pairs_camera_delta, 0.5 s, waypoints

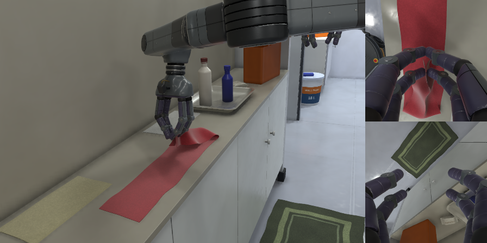R 559 -322 1280, 7 93 36, -95 17 -26, 79, tips 22 -49 176, 22 49 176, -22 49 176, -22 -49 176. L -29 34 990, -4 99 15, -89 -10 45, 0, tips 22 5 177, 22 -8 178, -22 -8 176, -22 11 176. Camera 1320, -7 -93 -36

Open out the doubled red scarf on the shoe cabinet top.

R: position x=+0 y=+0 z=+0 grip=+1 thumb thumb_x=+0 thumb_y=+0 thumb_z=+0 index index_x=+0 index_y=+1 index_z=+0 middle middle_x=+0 middle_y=+1 middle_z=+0 ring ring_x=+0 ring_y=-1 ring_z=+0 | L: position x=-14 y=+44 z=-20 rotation rx=+0.6 ry=+0.0 rz=-0.2 thumb thumb_x=+0 thumb_y=-9 thumb_z=-6 index index_x=+0 index_y=+16 index_z=-9 middle middle_x=+0 middle_y=+11 middle_z=-6 ring ring_x=+0 ring_y=-13 ring_z=-6
